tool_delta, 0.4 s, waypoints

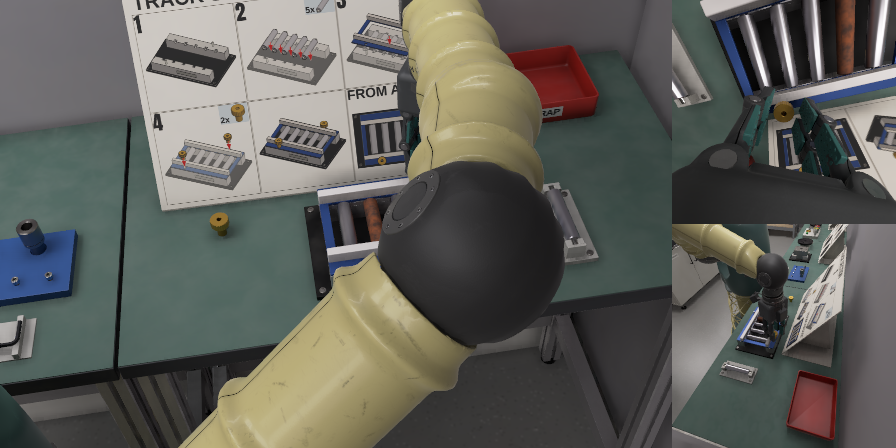R 75 768 797, 0 100 -1, -92 0 39, 36. Camera 1700, -5 74 67, 100 7 0

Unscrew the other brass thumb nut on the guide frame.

R501500500500500500464
